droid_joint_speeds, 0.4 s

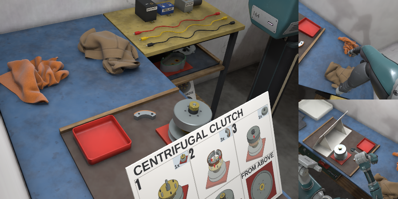R joints 87 47 -49 116 69 -109 56, 498 -149 346, 0 0 -100, 100 0 0, 96, tips 15 -12 123, 23 106 124, 6 106 125, -10 39 69, -22 39 61. Torso joints 630. Base. Camera 963 754 743, -36 -66 -66, -90 43 6

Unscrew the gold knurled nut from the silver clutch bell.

[0.00, 0.00, 0.00, 0.00, 0.00, 0.00, 0.01, 0.00, 0.000, 0.000, 0.000, 0.000, 0.000, 0.000, 0.000, 0.000, 0.000, 0.000, 0.003, -0.003, 0.002, -0.002, -0.004, 0.000, 0.159, 0.062, 0.425]
